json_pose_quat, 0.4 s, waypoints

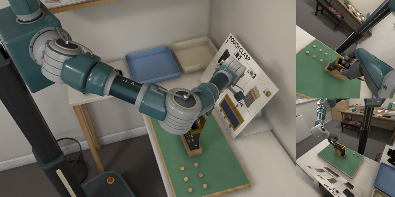R 445 -326 229, 0 0 -100, -93 36 0, 15, tips 15 32 124, 24 63 125, 6 61 126, -10 40 66, -21 39 60. Base. Camera -58 -823 1066, 34 61 -72, 82 -57 -9
{"arm": {"position": [0.445, -0.326, 0.229], "rotation": [0.000, 0.567, -0.824, 0.000], "gripper": 0.015, "thumb": [0.015, 0.032, 0.124], "index": [0.024, 0.063, 0.125], "middle": [0.006, 0.061, 0.126], "ring": [-0.010, 0.040, 0.066], "little": [-0.021, 0.039, 0.060]}, "base": [0.000, 0.000, 0.000]}

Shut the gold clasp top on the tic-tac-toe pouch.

{"arm": {"position": [0.443, -0.326, 0.228], "gripper": 0.000, "thumb": [0.015, 0.039, 0.125], "index": [0.024, 0.056, 0.125], "middle": [0.006, 0.051, 0.125], "ring": [-0.010, 0.041, 0.066], "little": [-0.021, 0.039, 0.059]}}
